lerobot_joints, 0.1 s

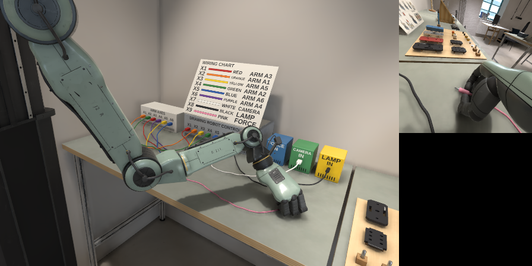R joints -38 19 85 -36 -83 93, 638 286 -3, 28 24 -93, 64 -77 0, 4, tips 23 39 128, 24 72 131, 8 53 89, -14 48 79. Torso joints 662. Base. Camera 514 -430 493, -24 90 -36, 96 27 4
{"j1.pos": -38.1, "j2.pos": 19.2, "j3.pos": 85.3, "j4.pos": -36.4, "j5.pos": -83.2, "j6.pos": 93.2, "grip.pos": 3, "thumb_x.pos": 22.6, "thumb_y.pos": 39.3, "thumb_z.pos": 128.4, "index_x.pos": 24.4, "index_y.pos": 72.1, "index_z.pos": 130.7, "middle_x.pos": 8.2, "middle_y.pos": 52.8, "middle_z.pos": 89.3, "ring_x.pos": -13.5, "ring_y.pos": 48.3, "ring_z.pos": 79.4, "t1.pos": 662.3, "forward.pos": 0.0, "left.pos": 0.0, "turn_left.pos": 0.0}

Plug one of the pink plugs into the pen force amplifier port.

{"j1.pos": -38.0, "j2.pos": 19.1, "j3.pos": 85.1, "j4.pos": -36.4, "j5.pos": -83.1, "j6.pos": 93.2, "grip.pos": 1, "thumb_x.pos": 22.3, "thumb_y.pos": 40.0, "thumb_z.pos": 128.5, "index_x.pos": 24.4, "index_y.pos": 67.1, "index_z.pos": 130.7, "middle_x.pos": 8.2, "middle_y.pos": 52.6, "middle_z.pos": 88.8, "ring_x.pos": -13.5, "ring_y.pos": 48.5, "ring_z.pos": 79.1, "t1.pos": 662.3, "forward.pos": 0.0, "left.pos": 0.0, "turn_left.pos": 0.0}
